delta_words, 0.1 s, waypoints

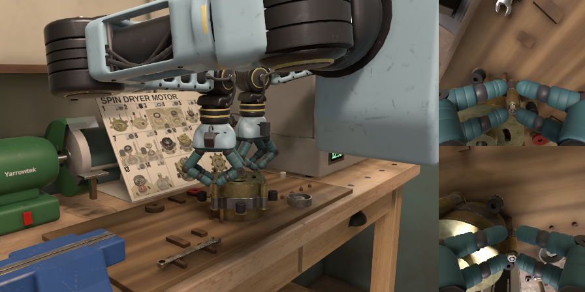R 77 227 905, 1 100 0, 79 -1 61, 7, tips 19 -12 109, 19 12 109, -19 12 109, -19 -12 109. L -10 226 768, 0 100 1, -99 0 12, 8, tips 18 12 109, 19 -12 109, -19 -12 109, -19 12 109. Base. Camera 318, 0 18 98, 100 0 0

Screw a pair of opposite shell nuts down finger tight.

R left 7 near 9 ccw 36 open 1t500500500i500500500m500500500r500499500 L right 11 down 1 away 1 ccw 36i500500500m500500499r500500500 B500501500
